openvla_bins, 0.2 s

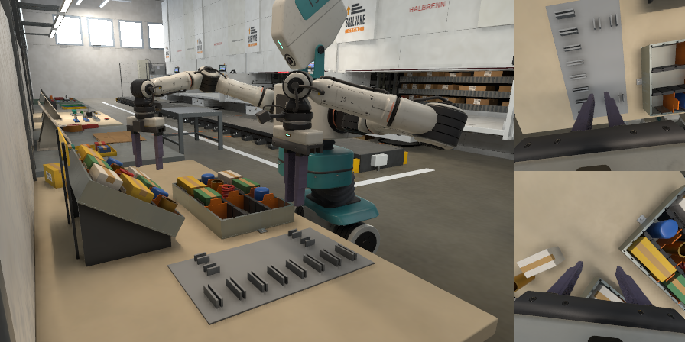R -376 -22 1245, 0 97 26, 91 11 -41, 80. L 88 65 837, -1 97 25, -52 -22 83, 24. Base. Camera 1259, 1 -97 -25

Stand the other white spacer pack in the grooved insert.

112 127 132 119 155 140 168 128 128 128 128 128 128 48 128 128 128
